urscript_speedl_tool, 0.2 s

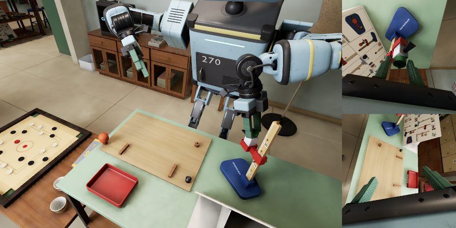R -96 333 668, 43 66 -62, -10 -64 -76, 110. L 286 411 429, 26 91 -33, 77 1 64, 40. Base. Camera 638, 3 63 77, 100 -4 0

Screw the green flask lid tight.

speedl(in_tool([0.000, 0.000, 0.000, 0.00, 0.00, 0.00]), a=5) # right
rq_move(0) # right
speedl(in_tool([-0.003, -0.005, 0.001, -0.82, 0.02, -1.90]), a=5) # left
rq_move(161) # left
set_base([0.000, 0.000, 0.00])
